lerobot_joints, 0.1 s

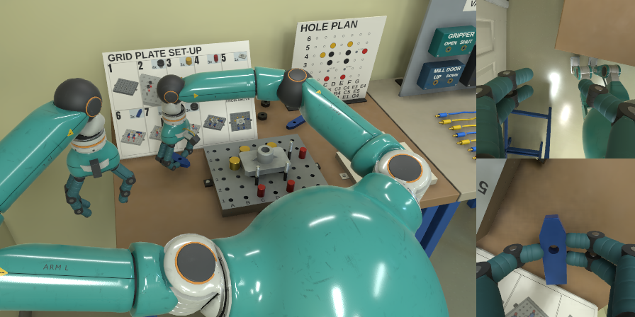R joints 127 26 -86 66 -76 86 132, 554 60 28, 0 -1 -100, -40 92 -1, 20, tips 0 -21 129, 12 17 130, -12 17 130. L joints 136 104 -73 128 -56 105 -38, 340 299 187, 0 0 -100, -10 -99 0, 54, tips 0 36 145, 12 -34 146, -12 -35 146. Torso joints 380. Base. Camera -269 360 787, 65 -39 -65, -49 -87 3
{"right_j1.pos": 127.0, "right_j2.pos": 26.2, "right_j3.pos": -86.1, "right_j4.pos": 65.6, "right_j5.pos": -76.1, "right_j6.pos": 86.2, "right_j7.pos": 132.3, "right_grip.pos": 16, "right_thumb_x.pos": 0.0, "right_thumb_y.pos": -20.8, "right_thumb_z.pos": 128.9, "right_index_x.pos": 11.5, "right_index_y.pos": 16.7, "right_index_z.pos": 130.1, "right_middle_x.pos": -11.5, "right_middle_y.pos": 16.9, "right_middle_z.pos": 130.4, "left_j1.pos": 136.0, "left_j2.pos": 104.2, "left_j3.pos": -73.5, "left_j4.pos": 127.9, "left_j5.pos": -55.7, "left_j6.pos": 104.6, "left_j7.pos": -37.5, "left_grip.pos": 42, "left_thumb_x.pos": 0.0, "left_thumb_y.pos": 36.2, "left_thumb_z.pos": 145.4, "left_index_x.pos": 11.5, "left_index_y.pos": -34.1, "left_index_z.pos": 146.2, "left_middle_x.pos": -11.5, "left_middle_y.pos": -35.0, "left_middle_z.pos": 146.4, "t1.pos": 379.7, "forward.pos": 0.0, "left.pos": 0.0, "turn_left.pos": 0.0}

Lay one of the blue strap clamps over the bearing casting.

{"right_j1.pos": 129.2, "right_j2.pos": 29.7, "right_j3.pos": -84.0, "right_j4.pos": 69.9, "right_j5.pos": -74.6, "right_j6.pos": 89.2, "right_j7.pos": 125.1, "right_grip.pos": 5, "right_thumb_x.pos": 0.0, "right_thumb_y.pos": -10.0, "right_thumb_z.pos": 123.7, "right_index_x.pos": 11.5, "right_index_y.pos": 7.3, "right_index_z.pos": 125.9, "right_middle_x.pos": -11.5, "right_middle_y.pos": 7.4, "right_middle_z.pos": 125.9, "left_j1.pos": 136.1, "left_j2.pos": 104.1, "left_j3.pos": -73.4, "left_j4.pos": 127.9, "left_j5.pos": -55.7, "left_j6.pos": 104.6, "left_j7.pos": -37.4, "left_grip.pos": 43, "left_thumb_x.pos": 0.0, "left_thumb_y.pos": 36.8, "left_thumb_z.pos": 145.3, "left_index_x.pos": 11.5, "left_index_y.pos": -34.4, "left_index_z.pos": 146.2, "left_middle_x.pos": -11.5, "left_middle_y.pos": -35.6, "left_middle_z.pos": 146.4, "t1.pos": 379.8, "forward.pos": -0.1, "left.pos": 0.0, "turn_left.pos": 0.0}
